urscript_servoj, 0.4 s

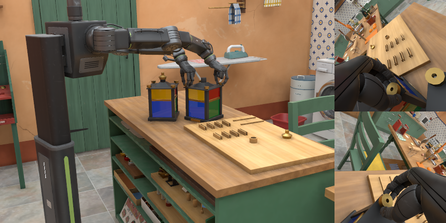R joints 90 13 -118 35 75 -75 97, 702 -272 194, 0 0 -100, 38 -93 0, 18, tips 10 23 104, 20 54 105, 5 53 105, -9 35 47, -18 35 43. L joints 76 -10 -78 39 99 -64 -54, 559 -165 193, 0 0 -100, 7 100 0, 18, tips 13 -23 104, 20 -53 105, 5 -55 105, -8 -35 47, -18 -35 43. Torso joints 856. Base. Camera -747 -1565 572, 62 74 -26, 76 -65 -3
servoj([1.5649, 0.2220, -2.0603, 0.6125, 1.3076, -1.3175, 1.6998]) # right
rq_move(199) # right
set_thumb([0.010, 0.023, 0.104]) # right
set_index([0.020, 0.054, 0.105]) # right
set_middle([0.005, 0.053, 0.105]) # right
set_ring([-0.009, 0.035, 0.047]) # right
set_little([-0.018, 0.035, 0.043]) # right
servoj([1.3279, -0.1782, -1.3624, 0.6727, 1.7353, -1.1119, -0.9415]) # left
rq_move(197) # left
set_thumb([0.013, -0.023, 0.104]) # left
set_index([0.020, -0.053, 0.105]) # left
set_middle([0.005, -0.055, 0.105]) # left
set_ring([-0.008, -0.035, 0.047]) # left
set_little([-0.018, -0.035, 0.043]) # left
set_torso([0.856])
set_base([0.000, 0.000, 0.0000])

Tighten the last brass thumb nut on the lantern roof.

servoj([1.6464, 0.4726, -2.0666, 1.0290, 1.1876, -1.0143, 1.4232]) # right
rq_move(178) # right
set_thumb([0.010, 0.020, 0.104]) # right
set_index([0.019, 0.057, 0.105]) # right
set_middle([0.006, 0.057, 0.105]) # right
set_little([-0.018, 0.034, 0.044]) # right
servoj([1.4372, -0.0252, -1.6534, 1.0952, 1.4371, -0.8000, 0.0779]) # left
rq_move(178) # left
set_thumb([0.013, -0.020, 0.104]) # left
set_index([0.020, -0.057, 0.105]) # left
set_middle([0.005, -0.058, 0.105]) # left
set_ring([-0.007, -0.034, 0.048]) # left
set_little([-0.018, -0.034, 0.043]) # left
